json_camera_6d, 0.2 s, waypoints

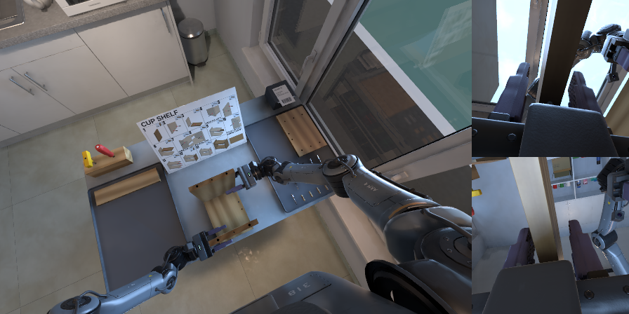R -41 125 855, -91 41 -8, 41 86 -29, 42. L -37 303 791, 91 -39 13, -41 -86 29, 47. Base. Camera 965, 0 -33 -94
{"right": {"position": [-0.041, 0.125, 0.855], "rotation": [0.051, 0.301, 0.952, 0.412, 0.862, -0.295], "gripper": 0.042}, "left": {"position": [-0.037, 0.303, 0.791], "rotation": [-0.001, 0.322, 0.947, -0.411, -0.863, 0.293], "gripper": 0.047}, "base": [0.000, 0.000, 0.000]}

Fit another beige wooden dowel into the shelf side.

{"right": {"position": [-0.004, 0.108, 0.859], "rotation": [0.051, 0.301, 0.952, 0.413, 0.862, -0.294], "gripper": 0.042}, "left": {"position": [-0.064, 0.315, 0.787], "rotation": [-0.002, 0.324, 0.946, -0.410, -0.863, 0.295], "gripper": 0.047}, "base": [0.000, 0.000, 0.000]}
